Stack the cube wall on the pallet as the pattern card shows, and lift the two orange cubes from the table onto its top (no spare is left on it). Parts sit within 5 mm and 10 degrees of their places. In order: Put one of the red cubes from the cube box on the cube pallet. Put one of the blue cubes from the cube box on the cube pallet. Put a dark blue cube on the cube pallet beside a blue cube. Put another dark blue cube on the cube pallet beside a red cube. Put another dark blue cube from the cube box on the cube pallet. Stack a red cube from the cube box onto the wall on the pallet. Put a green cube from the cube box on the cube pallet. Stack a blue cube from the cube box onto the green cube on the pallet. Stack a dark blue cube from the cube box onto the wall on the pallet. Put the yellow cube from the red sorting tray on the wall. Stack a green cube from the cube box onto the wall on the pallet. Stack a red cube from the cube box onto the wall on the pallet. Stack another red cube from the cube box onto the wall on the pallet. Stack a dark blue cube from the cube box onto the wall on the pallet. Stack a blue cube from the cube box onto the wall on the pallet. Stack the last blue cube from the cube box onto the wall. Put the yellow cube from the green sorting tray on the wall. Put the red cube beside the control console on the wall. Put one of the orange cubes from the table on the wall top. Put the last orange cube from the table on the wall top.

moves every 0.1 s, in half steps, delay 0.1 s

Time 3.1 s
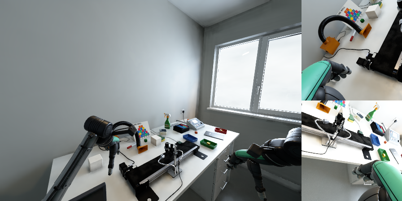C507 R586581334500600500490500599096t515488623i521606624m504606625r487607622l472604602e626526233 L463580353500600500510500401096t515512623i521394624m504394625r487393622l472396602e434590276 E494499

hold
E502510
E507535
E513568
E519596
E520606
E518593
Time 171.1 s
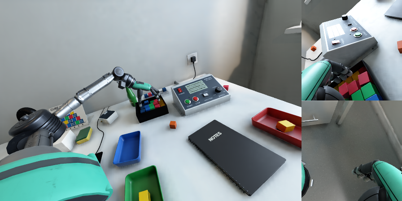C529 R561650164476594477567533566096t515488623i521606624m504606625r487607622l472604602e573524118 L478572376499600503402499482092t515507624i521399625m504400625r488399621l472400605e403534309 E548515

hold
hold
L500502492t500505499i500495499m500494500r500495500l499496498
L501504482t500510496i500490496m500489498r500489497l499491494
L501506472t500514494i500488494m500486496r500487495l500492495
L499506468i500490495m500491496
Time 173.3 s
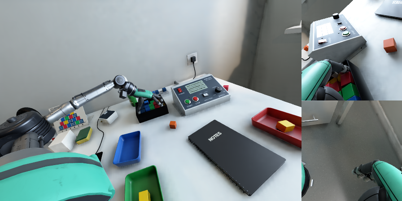C529 R561650164476594477567533566096t515488623i521606624m504606625r487607622l472604602e573524118 L478580369499600503402499482096t515519619i520394624m504388622r488387618l473394601e399532304 E548515

L498500500t500497501i501499500m500498499l500501501
L498502500t500493502i500501501m500495498
Lr500501500
Li500503501
Lt500493502i500507502m500502501r500502500l500501500
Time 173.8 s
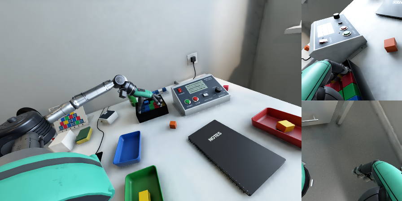C529 R561650164476594477567533566096t515488623i521606624m504606625r487607622l472604602e573524118 L478580369499600503402499482096t515514621i521395624m504390623r488396622l473399604e399532304 E548515

Li500509503m500503501
Lt501493502i499510503
Lt501492502l499498499
Lm500501500
L500500502i500509502
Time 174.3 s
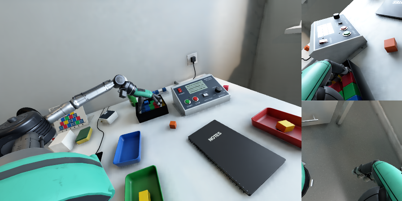C529 R561651165476594477567533566096t515488623i521606624m504606625r487607622l472604602e573524118 L478580369499600503402499482096t515514622i521395625m504392624r488398622l473402606e399532304 E548515

L500498502
L500498504
L498500506i499509503
L496500508
L496500510
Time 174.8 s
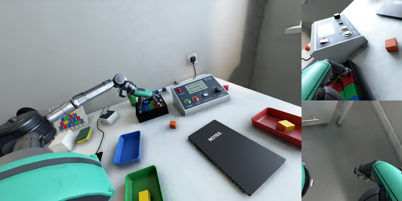C529 R561650164476594477567533566096t515488623i521606624m504606625r487607622l472604602e573524118 L478579370499600503402499482096t516514622i521396625m504393623r488398622l473402605e399532304 E548515

L497500512
L499500512t500493502i499510503
L500500510
L500500510
hold
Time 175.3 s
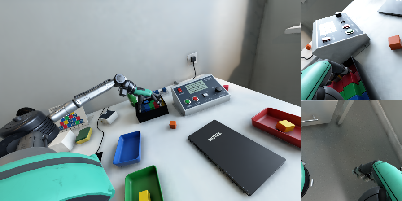C529 R561650164476594477567533566096t515488623i521606624m504606625r487607622l472604602e573524118 L477579373499600503402499482096t516514622i521396625m504393623r488398622l473401605e400533306 E548515

Lt500491502
hold
Li500508502
Lt499493501
hold
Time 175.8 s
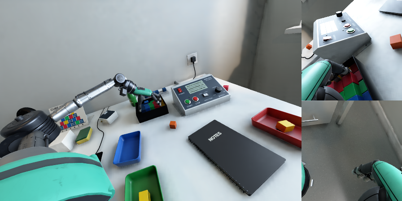C529 R561650165476594477567533566096t515488623i521606624m504606625r487607622l472604602e573524118 L477579373499600503402499482096t516513622i521395624m504393623r488398622l473401605e401533306 E548515

L498500502t499494501
L496500504i499510503
L496500508
L496500510t500493502
L495500514
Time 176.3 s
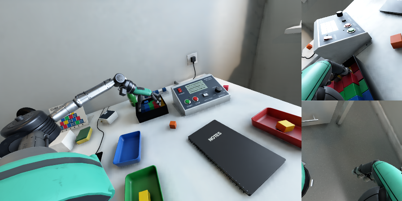C529 R561650165476594477567533566096t515488623i521606624m504606625r487607622l472604602e573524118 L477579374499600503402500482096t515514622i521396625m504393623r488398622l473401605e401533306 E548515

L495500514
L495500514i500509502
L497500514
L499500514
L497502514
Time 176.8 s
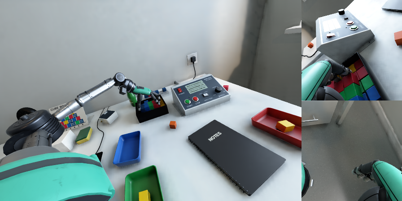C529 R561651165476594477567533566096t515488623i521606624m504606625r487607622l472604602e573524118 L476579377499600503402500482096t516515622i522397625m504393623r488398622l473401605e403534308 E548515

L497504514t499491502i498508502
hold
L500504506
L500504502
L500504498t499492502
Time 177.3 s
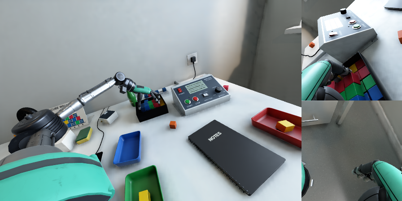C529 R561651165476594477567533566096t515488623i521606624m504606625r487607622l472604602e573524118 L476579379499600503402500482096t516515622i522396625m504393623r488398622l472401605e404535309 E548515

L502504494
L502504490i499510503
L505502486
L505500484
L505500484t501492502
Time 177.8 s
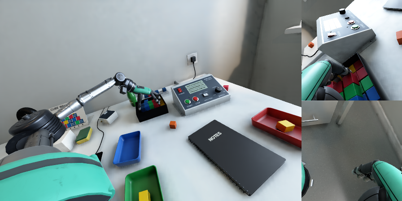C529 R561650164476594477567533566096t515488623i521606624m504606625r487607622l472604602e573524118 L477579377499600503402499482096t514515622i521397625m504393623r488398622l472401605e402534308 E548515

L505502486
L503502488
L502504490t502492502
Lt503492502
L502506496
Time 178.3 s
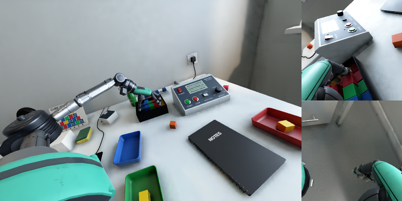C529 R561650165476594477567533566096t515488623i521606624m504606625r487607622l472604602e573524118 L477579374499600503402499482096t514515622i521396625m504393623r488398622l472401605e401533307 E548515

hold
Li499510503
hold
hold
Lt502489502i500514503m500502500
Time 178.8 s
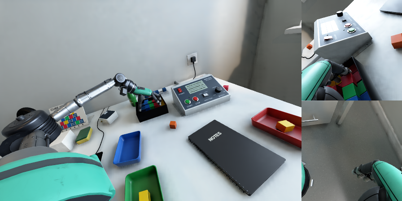C529 R561651165476594477567533566096t515488623i521606624m504606625r487607622l472604602e573524118 L477579374499600503402499482096t515514622i520396625m504393623r488398622l472401605e401533307 E548515

L500504502t502488503m500502501
hold
L500502502
L498500502t500494502i501503501m500504501l500498499
L496498502t500491503
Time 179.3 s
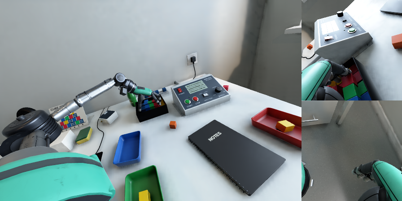C529 R561650165476594477567533566096t515488623i521606624m504606625r487607622l472604602e573524118 L477579374499600503402499482096t515515622i521397625m504395624r488398622l472401605e401533307 E548515

L498496504t500489504
Lt500486504
L500496502t500485504i500503500
Lt500483505i500503500
Lt500485505i500504500m500502501
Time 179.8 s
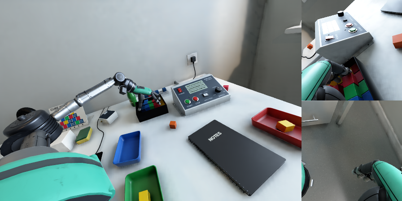C529 R561650164476594477567533566096t515488623i521606624m504606625r487607622l472604602e573524118 L477578375499600503402499482096t514514621i521396625m504397625r488398622l472399604e401533307 E548515

Li500503500
Lt501485504i500503500m500503501
Lt502482504i500502499m500504500
Lt502481504i500501499
Lt503481503i499501499m500505500
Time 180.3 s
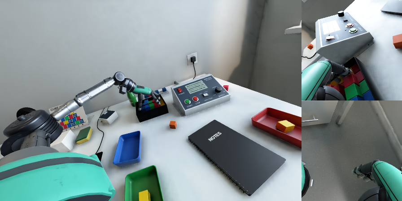C529 R561650165476594477567533566096t515488623i521606624m504606625r487607622l472604602e573524118 L477578375498600503402499482096t514511623i521395624m504395625r488398622l472399604e402533307 E548515

Li499503500
Lt502483503i499502501m500509501
Lt502484503i500506502m500510501
Li500507503m500511501
Li500508503m501512501
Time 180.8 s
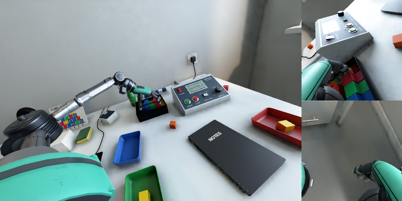C529 R561650165476594477567533566096t515488623i521606624m504606625r487607622l472604602e573524118 L477578375498600503402499482096t515508624i521393623m504393624r488398622l472399604e402533307 E548515

Li500509503m501513501
Lt501483503i500510503m501514501
Lt501486503i500507502m501511501r500497500l500498499
Lt500492501i500501500m500504500r500491498l500493496
Lt500499497i500495496m500498497r500487495
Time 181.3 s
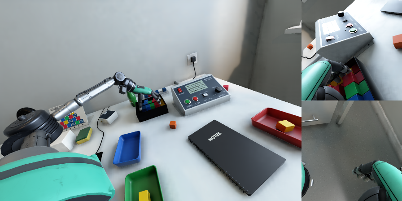C529 R561650165476594477567533566096t515488623i521606624m504606625r487607622l472604602e573524118 L477578375499600503402499482096t516510624i521395624m504395625r488397622l472398604e402533307 E548515

Lt500503496i500494495m500496496
Lt499507495i500493495m501496496l500496497
Lt499508496i500495498m501496498l500496497
Lt499507498m500495499
L500496502t500505500l499496497
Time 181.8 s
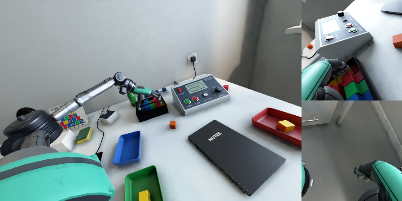C529 R561650164476594477567533566096t515488623i521606624m504606625r487607622l472604602e573524118 L477578375499600503402499482096t515516618i521386619m505389620r488385617l473392600e401533307 E548515

L498492506t500503500m499497500
L498490510510502500500
L495494514522504501500
L495498516532504501500
L493500520536506502500e481496477
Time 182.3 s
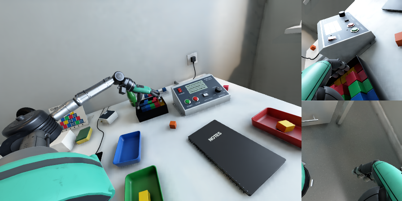C529 R561650164476594477567533566096t515488623i521606624m504606625r487607622l472604602e573524118 L477577377499599512401501483096t515520618i521386619m504386620r488385617l472390598e400532305 E548515

L491502520536506502500
L491502522536506502500
L491506520532504501500
L493508518524504501500
L495512512512502501500
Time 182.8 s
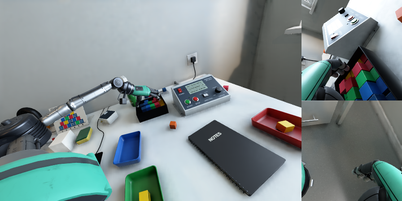C529 R562651165476594477567533566096t515488623i521606624m504606625r487607622l472604602e573524118 L475577384500591541401505489096t515520618i521386619m504386620r488385617l472390598e396531301 E548515

L498512508
L500510504502500500500
L500508502
hold
hold
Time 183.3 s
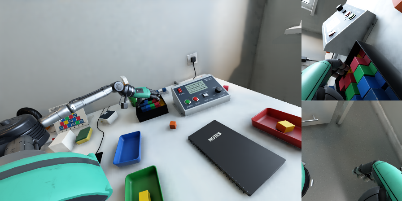C529 R562651165476594477567533566096t515488623i521606624m504606625r487607622l472604602e573524118 L475580385500590544401505489096t515520618i521386619m504386620r488385617l472390598e396531301 E548515

hold
L498498498t500497502i500502501m500503502r500505503l500508505
L498494498t500492505i500507505m500508505r500510505l500509506
L498494498t500490506i500509506m500511505r500512504
L498496498t500490504i500510505m500510503r500505502
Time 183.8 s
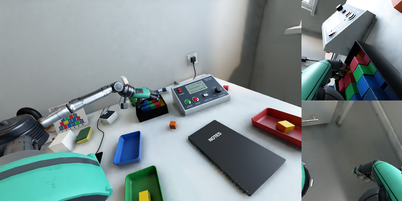C529 R562651165476594477567533566096t515488623i521606624m504606625r487607622l472604602e573524118 L474579385500590544401505489096t515515622i521391623m504392624r488393621l472399604e396531300 E548515

Lt500495502i500503501m500501501r500503500l500499500
Lt500491502i500503501m500499500
L500500500t500488503i500505501m501500500
Lt501488503m500502500
Lt502486504i499510503m500507501r500504500l500501501
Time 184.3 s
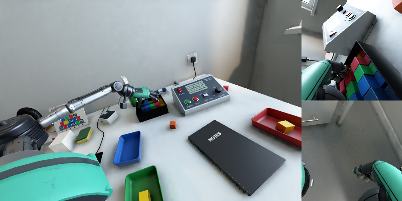C529 R562651165476594477567533566096t515488623i521606624m504606625r487607622l472604602e573524118 L474579385500590544401505489096t514512622i521392623m504393625r488396621l473399604e396531300 E548515

hold
hold
Li500509503m500506501
L498502502t503486505
L498502504
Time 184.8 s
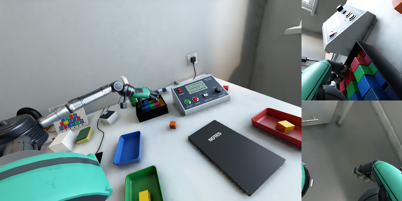C529 R562651165476594477567533566096t515488623i521606624m504606625r487607622l472604602e573524118 L474579385500590544401505489096t514512622i521392623m504394625r488400621l473401605e396531300 E548515

L500502506
L500502510t501487504
L497502512
L495500512t499487503
L498500510i500509503
